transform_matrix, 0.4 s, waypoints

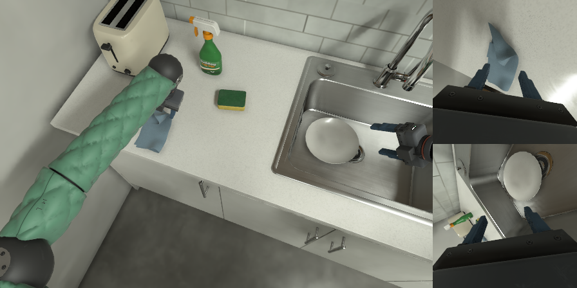R 611 -515 986, 68 18 -70, -68 -18 -71, 80. L 978 37 999, 19 22 -96, -61 -73 -29, 63. Camera 441 34 1738, 43 -13 -89, -40 -92 -6
right matrix: 0.257 -0.682 0.685 0.611 -0.966 -0.178 0.185 -0.515 -0.004 -0.709 -0.705 0.986; gripper: 0.080
left matrix: 0.766 -0.614 0.188 0.978 -0.642 -0.733 0.223 0.037 0.001 -0.292 -0.956 0.999; gripper: 0.063

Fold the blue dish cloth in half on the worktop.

right matrix: 0.257 -0.682 0.685 0.610 -0.966 -0.178 0.185 -0.515 -0.004 -0.710 -0.704 0.986
left matrix: 0.767 -0.642 0.005 1.010 -0.642 -0.767 0.002 0.063 0.002 -0.005 -1.000 1.005; gripper: 0.070
